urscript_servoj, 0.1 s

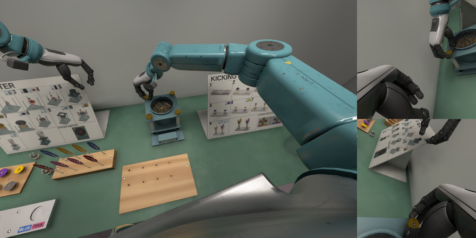R joints 97 22 -94 80 80 -49 14, 599 -19 156, 1 -1 -100, 68 74 0, 17, tips 15 29 124, 21 61 126, 4 62 125. L joints 83 29 -45 68 77 -84 -25, 634 189 253, 0 0 -100, -59 80 0, 19, tips 15 -30 125, 21 -64 126, 4 -64 125. Torso joints 269. Base. Head -19 53. Camera 153 -24 536, 57 -20 -80, -33 -95 0
servoj([1.6989, 0.3761, -1.6463, 1.3894, 1.3995, -0.8538, 0.2484]) # right
rq_move(209) # right
set_thumb([0.015, 0.029, 0.124]) # right
set_index([0.021, 0.061, 0.126]) # right
set_middle([0.004, 0.062, 0.125]) # right
servoj([1.4530, 0.5121, -0.7819, 1.1900, 1.3386, -1.4621, -0.4286]) # left
rq_move(204) # left
set_thumb([0.015, -0.030, 0.125]) # left
set_index([0.021, -0.064, 0.126]) # left
set_middle([0.004, -0.064, 0.125]) # left
set_torso([0.269])
set_base([0.000, 0.000, 0.0000])
set_head([-0.3312, 0.9214])

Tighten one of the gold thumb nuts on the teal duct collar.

servoj([1.7263, 0.3626, -1.6892, 1.4720, 1.1700, -0.9184, 0.7016]) # right
rq_move(248) # right
set_thumb([0.017, 0.044, 0.120]) # right
set_index([0.020, 0.051, 0.122]) # right
set_middle([0.004, 0.056, 0.123]) # right
rq_move(203) # left
set_index([0.021, -0.065, 0.126]) # left
set_base([0.000, 0.000, 0.0002])
set_head([-0.3288, 0.9211])
